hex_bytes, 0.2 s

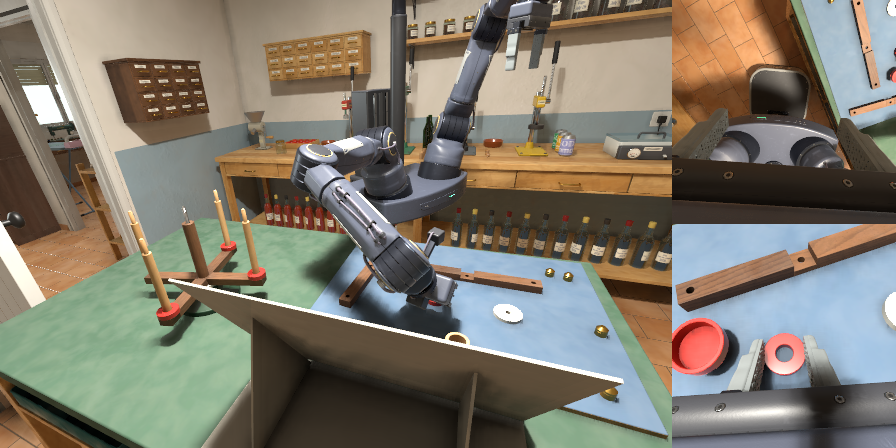R 187 432 545, 45 71 54, 77 0 -64, 38. L 455 -10 839, 0 100 0, -79 0 -61, 110. Base. Camera 459, -3 42 91, 100 7 0

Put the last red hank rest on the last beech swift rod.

8007FB801800800800BDA800800800800800800000800800800
